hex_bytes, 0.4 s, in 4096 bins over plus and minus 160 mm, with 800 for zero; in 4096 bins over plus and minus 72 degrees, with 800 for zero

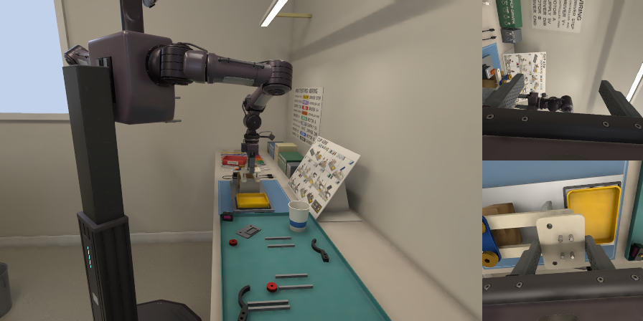R 50 339 1133, 0 100 0, 8 0 -100, 62. L -334 108 1447, 100 0 4, 0 -100 0, 110. Base. Camera 1349, 0 26 97, 100 -2 0

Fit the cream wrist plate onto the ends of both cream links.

8038058288008008007E77FE8017FB800800800000800800800
